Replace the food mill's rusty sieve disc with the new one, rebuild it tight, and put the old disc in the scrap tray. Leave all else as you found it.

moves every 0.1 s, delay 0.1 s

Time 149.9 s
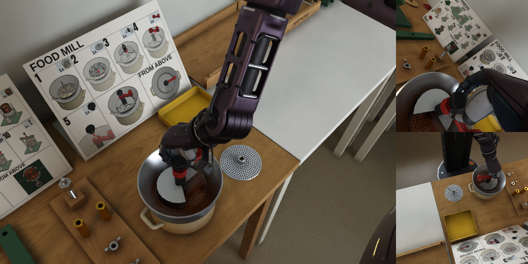C552 R488648347500600500407500537028t513518605i521559606m505558605r492536547l482535543e535550367

R501499499499463500500t501522494i498488497
R501499499499462500500t500521495m500490497e534515521
R501498499499462500500t500521494m500489496
R501498499499463501500e512505507
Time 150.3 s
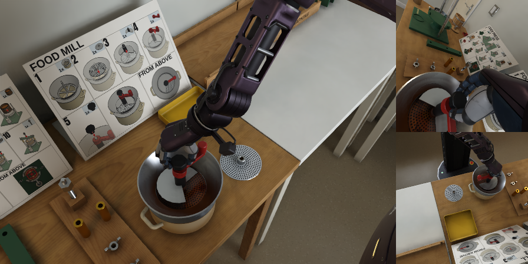C552 R488648347500600499402500479028t513518605i520560606m505559606r492536547l482535543e548553375

R501499499500468500500
R500498499499474501500t501523493i498485496m500486495
R500498499500476500500t501526491i498484495m500485494e489496494
R500498499500473500500
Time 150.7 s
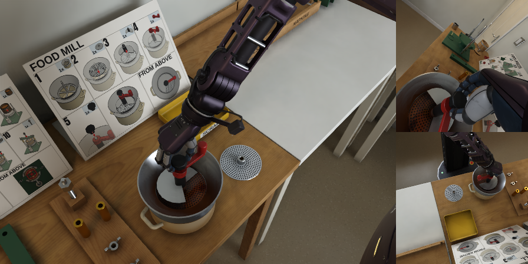C552 R488648346500600499416499446028t513519605i521560606m505559606r492536547l482535543e546552374

R500498499500468499500e491505495
R500498499500464500500
R500498499500463500500
R500498499500462500500t502524492i497485496m500487495
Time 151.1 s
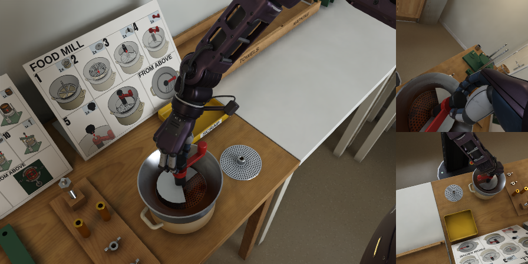C552 R488648346500600499454499411028t512519605i521559606m505559606r492536547l482535543e541555371

R500498499500462500500e493525493
R500498499501462500500t501523493i498486496e499533495
R501498500501463500500t501523493i498487496m500489496
R501498500501462500500
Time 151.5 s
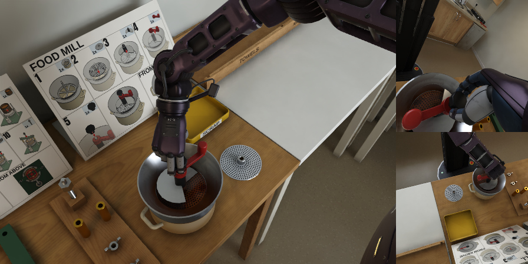C552 R488648346501600499504499400028t512519604i521559606m505559606r492536547l482535543e538565368

R501498499500462500500
R501498499500472500500i498486496m500487495
Rt502523493
hold
